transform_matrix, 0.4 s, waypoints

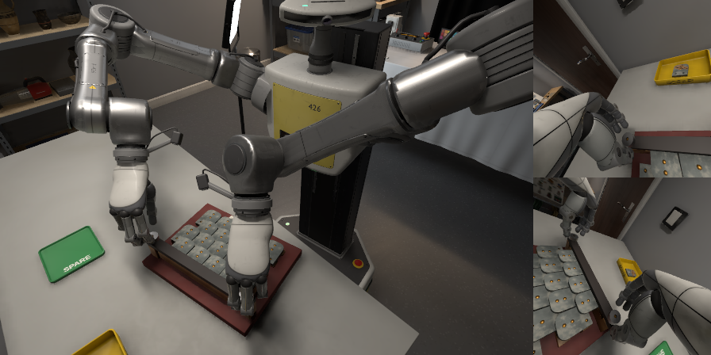R 607 -69 101, 1 0 -100, 80 60 0, 34, tips 14 25 134, 26 75 136, 7 76 135, -11 43 71. L 584 186 97, 0 -1 -100, -80 -60 1, 35, tips 14 -25 134, 26 -76 135, 7 -76 135, -11 -43 72. Base. Camera 772 408 589, -58 -50 -64, -63 78 -4
right matrix: -0.601 0.799 0.006 0.607 0.799 0.601 -0.003 -0.069 -0.006 0.003 -1.000 0.101; gripper: 0.034; thumb: 0.014 0.025 0.134; index: 0.026 0.075 0.136; middle: 0.007 0.076 0.135; ring: -0.011 0.043 0.071
left matrix: 0.601 -0.799 -0.004 0.584 -0.799 -0.601 -0.013 0.186 0.008 0.011 -1.000 0.097; gripper: 0.035; thumb: 0.014 -0.025 0.134; index: 0.026 -0.076 0.135; middle: 0.007 -0.076 0.135; ring: -0.011 -0.043 0.072
base: 0.000 0.000 0.000

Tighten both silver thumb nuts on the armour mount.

right matrix: -0.599 0.801 0.003 0.608 0.801 0.599 0.001 -0.069 -0.001 0.003 -1.000 0.099; thumb: 0.014 0.026 0.134; index: 0.026 0.076 0.136
left matrix: 0.600 -0.800 -0.007 0.584 -0.800 -0.599 -0.010 0.185 0.004 0.011 -1.000 0.097; index: 0.025 -0.076 0.135; ring: -0.011 -0.044 0.071
